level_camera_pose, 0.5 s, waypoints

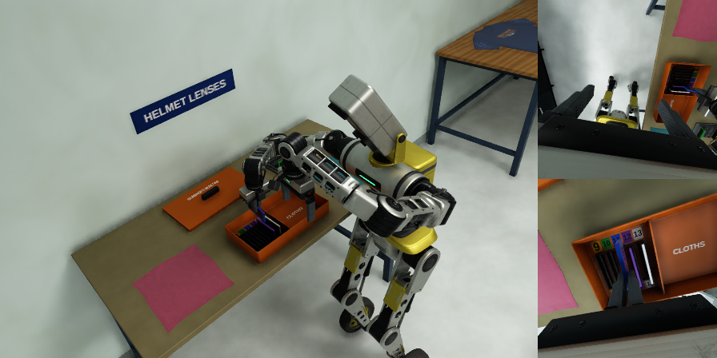R -168 1072 1226, -6 99 8, 79 0 61, 5. L -6 816 924, 0 100 0, -54 0 84, 110. Base. Camera 1215, -7 61 79, 99 11 0
R458768556494599508579500561005 L498704481500600500446500584110 B500500500

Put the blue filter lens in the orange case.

R458783550493599508575500566000
